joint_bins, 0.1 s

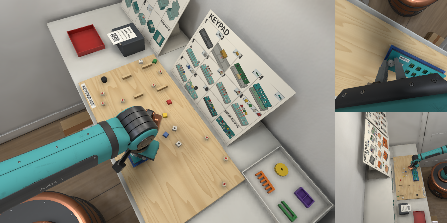R joints -2 -3 108 0 74 -35, 618 23 58, 0 0 -100, -61 79 0, 18. Camera 549 -165 721, 31 37 -87, 84 -54 7

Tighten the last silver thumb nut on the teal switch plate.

128 128 128 128 128 171 1
